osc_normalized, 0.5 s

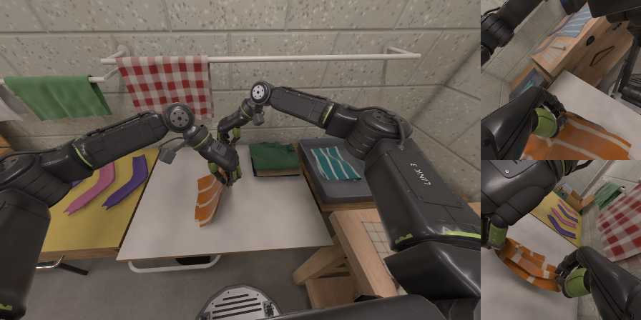R 572 -35 192, 1 3 -100, 15 99 3, 0, tips 17 43 122, 21 57 125, 4 54 124, -13 52 121, -28 54 110. L 408 -8 193, 1 1 -100, 35 94 1, 0, tips 16 -43 122, 20 -58 125, 4 -58 125, -13 -53 122, -28 -56 109. Base. Head -8 45. Camera 105 -11 586, 70 -10 -71, -14 -99 0

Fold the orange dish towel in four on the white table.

[-0.012, -0.086, 0.258, 0.000, 0.000, 0.000, 1.00, 0.000, 0.000, 0.000, 0.000, 0.000, 0.000, 0.000, 0.000, 0.000, 0.000, 0.000, 0.000, 0.000, 0.000, 0.000, -0.009, -0.094, 0.258, -0.002, 0.001, 0.020, 1.00, 0.000, 0.000, 0.000, 0.000, 0.000, 0.000, 0.000, 0.000, 0.000, 0.000, 0.000, 0.000, 0.000, 0.000, 0.000, 0.000, 0.000, 0.000, 0.000, 0.000]
